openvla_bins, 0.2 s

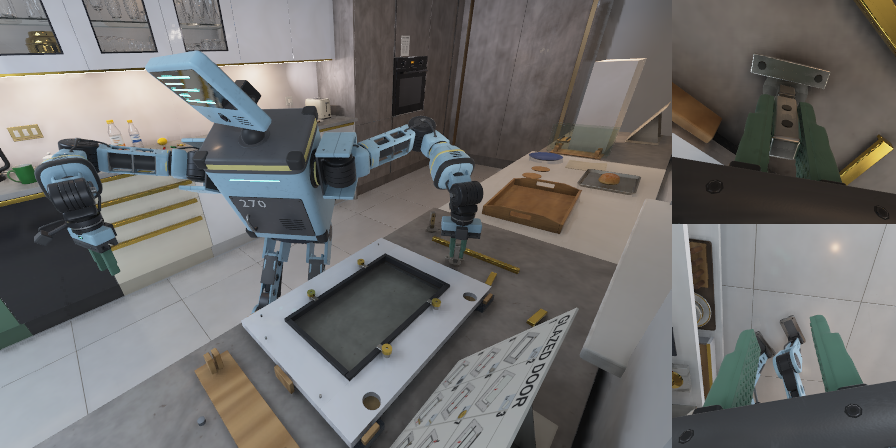R -603 116 797, 5 88 47, -89 -17 42, 40. L 390 95 972, 6 88 47, 96 8 -26, 17. Base. Camera 610, -5 -88 -47

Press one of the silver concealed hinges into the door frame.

128 128 128 128 128 128 93 128 119 124 128 125 126 0 128 128 128
